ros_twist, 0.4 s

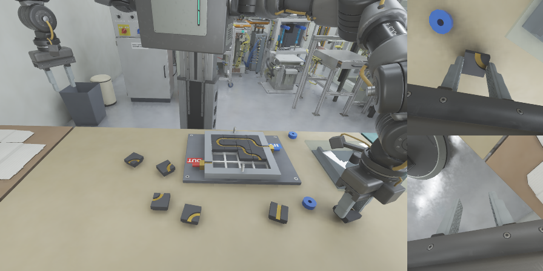R 405 -339 994, 0 0 -100, 94 -33 0, 45. L 571 571 883, 0 0 -100, -56 83 0, 38. Base. Camera 924 325 1265, -79 -22 -57, -28 96 2

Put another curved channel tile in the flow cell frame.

right_twist: {linear: {x: 0.000, y: 0.000, z: 0.000}, angular: {x: 0.00, y: 0.00, z: 0.00}}
right_gripper: {position: 0.045}
left_twist: {linear: {x: -0.021, y: -0.048, z: 0.128}, angular: {x: 0.00, y: -0.02, z: 0.66}}
left_gripper: {position: 0.027}
cmd_vel: {linear: {x: 0.000, y: 0.000}, angular: {z: 0.000}}
